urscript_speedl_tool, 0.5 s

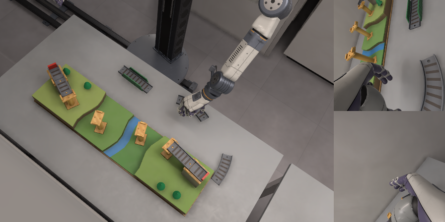R -281 861 849, 40 4 -91, -90 22 -39, 96, tips 15 -12 123, 21 106 124, 4 106 125, -13 107 122, -28 104 102. L 203 1177 530, 12 97 -20, 99 -11 6, 62, tips 15 -8 124, 24 -85 125, 6 -85 125, -10 -40 66, -21 -39 60. Base. Camera 2033, 7 91 41, 100 -8 0

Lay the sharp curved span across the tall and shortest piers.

speedl(in_tool([0.000, 0.000, 0.000, 0.00, 0.00, 0.00]), a=5) # right
rq_move(0) # right
set_thumb([0.000, 0.000, 0.000]) # right
set_index([0.000, 0.000, 0.000]) # right
set_middle([0.000, 0.000, 0.000]) # right
set_ring([0.000, 0.000, 0.000]) # right
set_little([0.000, 0.000, 0.000]) # right
speedl(in_tool([0.071, 0.013, 0.029, -0.05, 0.08, 1.43]), a=5) # left
rq_move(88) # left
set_thumb([0.000, 0.000, 0.000]) # left
set_index([0.000, 0.000, 0.000]) # left
set_middle([0.000, 0.000, 0.000]) # left
set_ring([0.000, 0.000, 0.000]) # left
set_little([0.000, 0.000, 0.000]) # left
set_base([0.000, 0.000, 0.000])
